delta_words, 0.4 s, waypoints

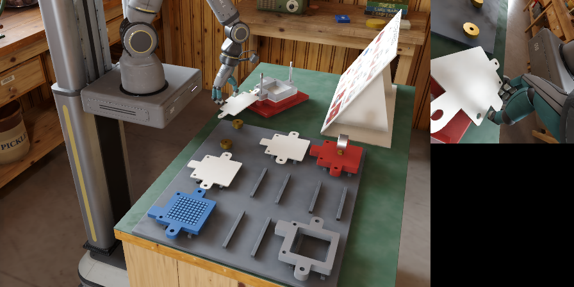R 41 636 1234, 30 94 18, -80 35 -49, 38, tips 13 14 104, 18 64 106, 3 65 105. Base. Camera 657, 0 55 84, 100 1 0

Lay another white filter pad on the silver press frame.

R right 1 up 1 near 1 tipaway 0 close 16t500507500i500489500m500491500 B501500500
